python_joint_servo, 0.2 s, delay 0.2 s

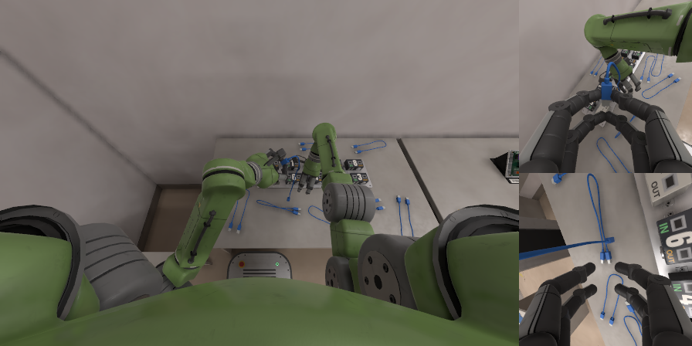R joints 6 -3 83 1 60 -138 67, 428 -202 139, -44 17 -88, 83 -29 -47, 27, tips 18 -22 147, 18 21 146, -18 21 146, -18 -21 146. L joints -38 -53 77 110 36 -103 96, 389 -60 388, 55 -51 -66, -81 -51 -29, 9, tips 18 13 146, 18 -12 146, -18 -5 145, -18 5 145. Torso joints 823. Base. Head 0 60. Camera 99 0 852, 49 0 -87, 0 -100 0
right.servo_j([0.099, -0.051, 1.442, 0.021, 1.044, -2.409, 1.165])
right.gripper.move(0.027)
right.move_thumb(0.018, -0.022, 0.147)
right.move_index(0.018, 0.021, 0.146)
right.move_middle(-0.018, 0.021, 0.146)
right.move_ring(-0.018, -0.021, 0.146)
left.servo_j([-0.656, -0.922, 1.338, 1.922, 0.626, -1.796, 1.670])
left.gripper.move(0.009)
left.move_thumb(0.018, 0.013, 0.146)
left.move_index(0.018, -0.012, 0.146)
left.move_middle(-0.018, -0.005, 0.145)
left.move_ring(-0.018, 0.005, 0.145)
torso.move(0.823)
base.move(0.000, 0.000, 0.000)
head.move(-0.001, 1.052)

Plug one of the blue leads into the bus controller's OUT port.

right.move_thumb(0.018, -0.022, 0.146)
left.gripper.move(0.000)
left.move_thumb(0.018, -0.001, 0.139)
left.move_index(0.016, 0.009, 0.136)
left.move_middle(-0.018, 0.013, 0.135)
left.move_ring(-0.018, -0.013, 0.135)
head.move(-0.003, 1.053)
